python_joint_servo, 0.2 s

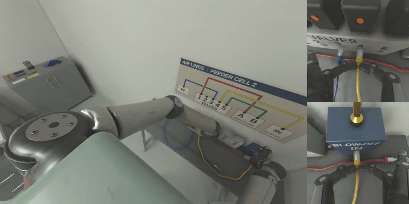R joints 15 -5 22 78 6 -57 59, 643 -366 37, 54 -10 -84, -2 -99 11, 3, tips 0 -12 128, 23 94 136, 0 8 129, -23 94 136. L joints 70 -9 -122 49 -47 -30 -117, 649 -21 37, 54 11 -84, 5 -99 -10, 1, tips 0 11 128, 23 -98 133, 0 -8 130, -23 -98 133. Torso joints 939. Base. Camera 111 46 805, 54 40 -74, 59 -81 0
right.servo_j([0.255, -0.095, 0.392, 1.360, 0.105, -0.994, 1.037])
right.gripper.move(0.003)
right.move_thumb(0.000, -0.012, 0.128)
right.move_index(0.023, 0.094, 0.136)
right.move_middle(0.000, 0.008, 0.129)
right.move_ring(-0.023, 0.094, 0.136)
left.servo_j([1.223, -0.156, -2.125, 0.858, -0.825, -0.522, -2.039])
left.gripper.move(0.001)
left.move_thumb(0.000, 0.011, 0.128)
left.move_index(0.023, -0.098, 0.133)
left.move_middle(0.000, -0.008, 0.130)
left.move_ring(-0.023, -0.098, 0.133)
torso.move(0.939)
base.move(0.000, 0.000, 0.000)

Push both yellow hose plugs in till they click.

right.servo_j([0.265, -0.092, 0.390, 1.348, 0.107, -0.984, 1.038])
right.gripper.move(0.000)
right.move_thumb(0.000, -0.005, 0.126)
right.move_index(0.023, 0.096, 0.135)
right.move_middle(0.000, -0.003, 0.124)
right.move_ring(-0.023, 0.092, 0.137)
left.servo_j([1.223, -0.158, -2.125, 0.842, -0.821, -0.520, -2.044])
left.gripper.move(0.000)
left.move_thumb(0.000, 0.004, 0.125)
left.move_index(0.023, -0.096, 0.134)
left.move_middle(0.000, 0.005, 0.123)
left.move_ring(-0.023, -0.097, 0.134)
